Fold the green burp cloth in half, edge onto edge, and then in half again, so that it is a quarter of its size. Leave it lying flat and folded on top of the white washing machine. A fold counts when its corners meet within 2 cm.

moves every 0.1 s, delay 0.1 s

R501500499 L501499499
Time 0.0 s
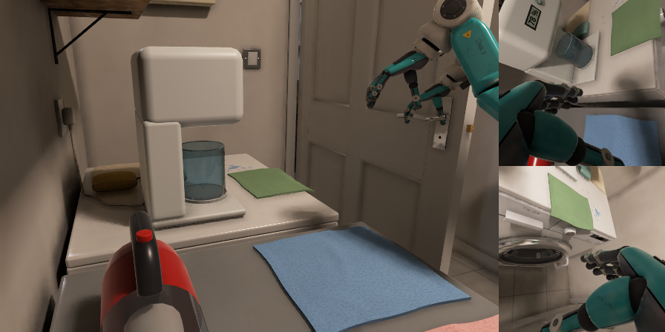C516 R602535466500600500409500541063t510492581i514569582m503570583r492570580l481569568e665526460 L561518412500600500591500459064t510508581i514431582m503430583r492430580l481431568e596520372

L495495508501503501500
R501499500 L486488522502509503500
L480483532502513505500
L479481535502514506500
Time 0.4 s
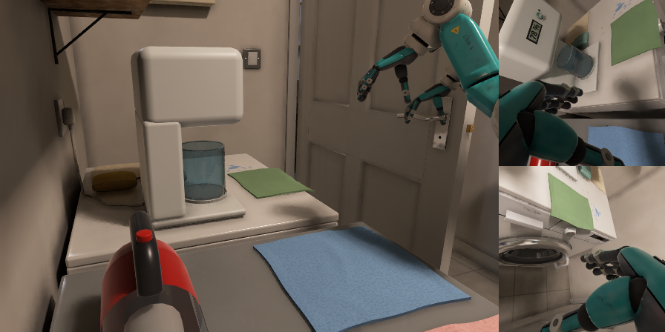C516 R602534466500600500409500541063t510492581i514569582m503570583r492570580l481569568e665526460 L555514420497600502586504449064t510508581i514431582m503430583r492430580l481431568e591517377

L479481534503514505500e478477516
L479481533503514505500e478475513
L479481533503513505500e479472513
L479481534503513506500e480469513
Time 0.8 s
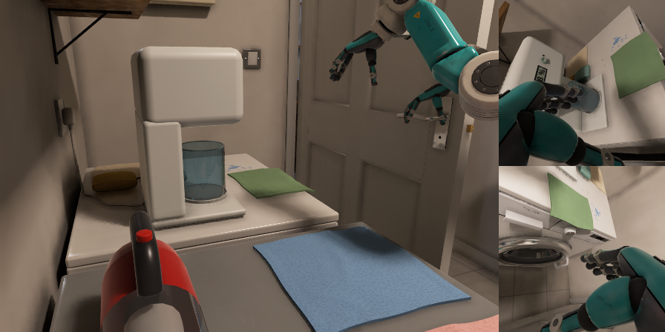C516 R602535466500600500409500541063t510492581i514569582m503570583r492570580l481569568e665526460 L546506435490599507573512433064t510508581i514431582m503430583r492430580l481431568e582506384

L479481534503514505500e483467514
L479481533503514505500e486465517
L478481533503514505500e492465522
L478481533503513506500
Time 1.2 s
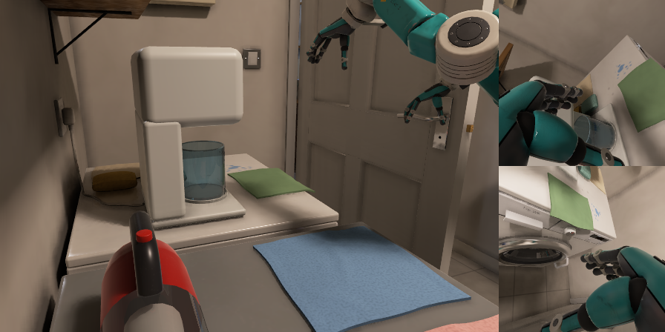C516 R602534466500600500409500541063t510492581i514569582m503570583r492570580l481569568e665526460 L536499450485598513557519420064t510508581i514431582m503430583r492430580l481431568e577492391

L485486524502510504500
L495493510501505502500
L500498501
hold
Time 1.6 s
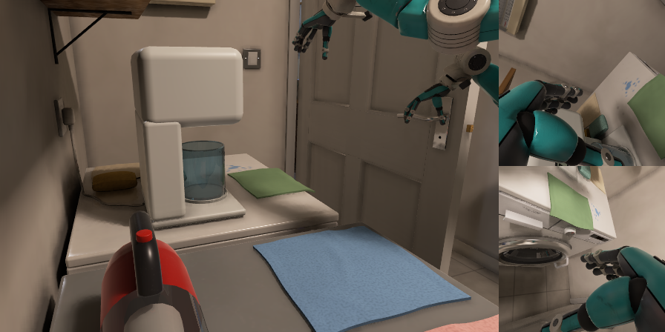C516 R602535466500600500409500541063t510492581i514569582m503570583r492570580l481569568e665526460 L532495457483597516549522416064t510508581i514431582m503430583r492430580l481431568e577485397

hold
hold
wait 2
L503499497
L503499496
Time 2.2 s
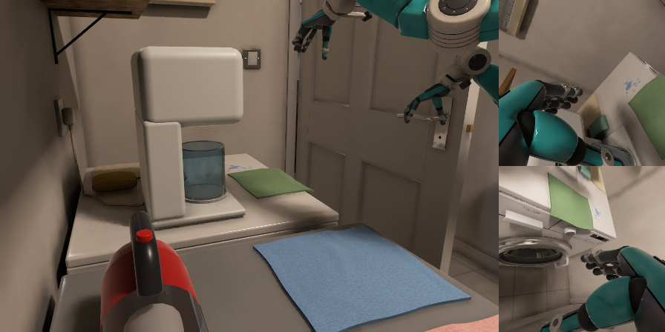C516 R602534466500600500409500541063t510492581i514569582m503570583r492570580l481569568e665526460 L531495456483597516549522416064t510508581i514431582m503430583r492430580l481431568e577485397

hold
hold
hold
R501501499 L502501498
R501503499e498504500 L502503498e500503501
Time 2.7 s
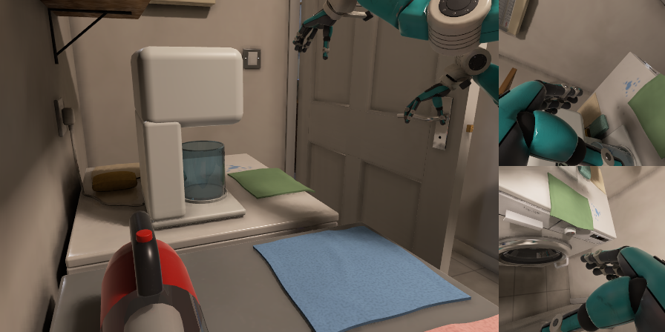C516 R602534466500600500409500541063t510492581i514569582m503570583r492570580l481569568e665526460 L532495456483597516549522416064t510508581i514431582m503430583r492430580l481431568e577485397

R501508498e497509500 L502508498e500508502
R501512499e497514501 L502512499e500513503
R501516499e497518501 L502516499e500517503
R501520499e498521500 L501520499e500521502
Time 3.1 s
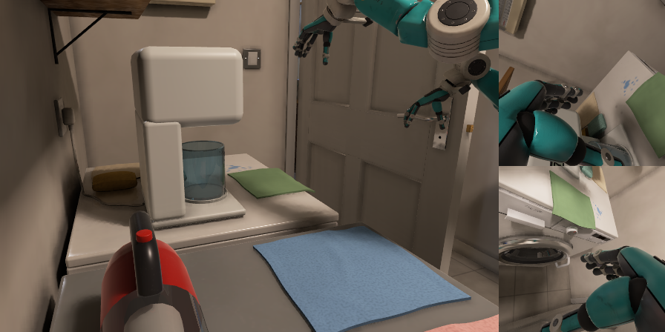C516 R602539466500600500409500541063t510492581i514569582m503570583r492570580l481569568e665531459 L532499456483597516549522416064t510508581i514431582m503430583r492430580l481431568e577491397

R501525499e500522499 L501525498e500524502
R501527499e501522499 L502527498e500526501
R501525499e500522500 L502525498e500525501
R501522499e498522501 L501522498e499522502
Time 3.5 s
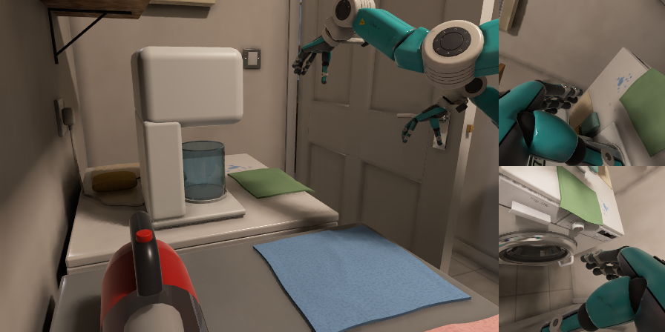C516 R602548466500600500409500541063t510492581i514569582m503570583r492570580l481569568e666538459 L532509456483597516549522416064t510508581i514431582m503430583r492430580l481431568e577500397

R501520499e497522501 L501520499e499521502
R500521499e497522501 L502520499e499521502
R500521499e497522500 L502521498e499522502
R501520499e497521501 L501521498e499522501
